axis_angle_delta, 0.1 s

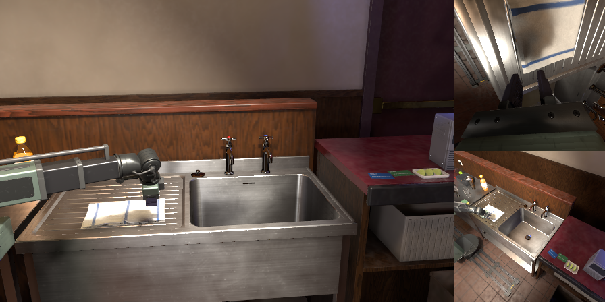R 356 -517 385, 42 5 -91, 90 10 42, 29. Base. Camera -963 -677 966, 95 -8 -30, -9 -100 -1

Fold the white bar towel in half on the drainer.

position: 0.0 0.0 2.6; rotation: -0.15 0.99 -0.01 0.9
